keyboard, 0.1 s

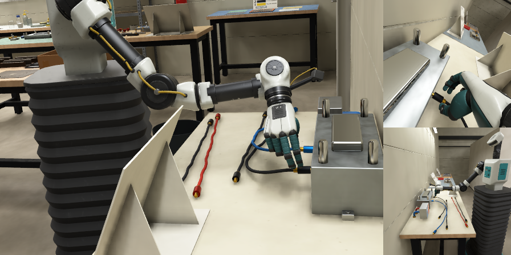R 213 446 1124, 22 97 -6, -28 0 -96, 30, tips 15 24 124, 24 70 125, 7 70 125, -10 40 66, -21 39 60. Base. Camera 521, -3 29 96, 100 9 0

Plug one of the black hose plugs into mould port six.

> f5 x1
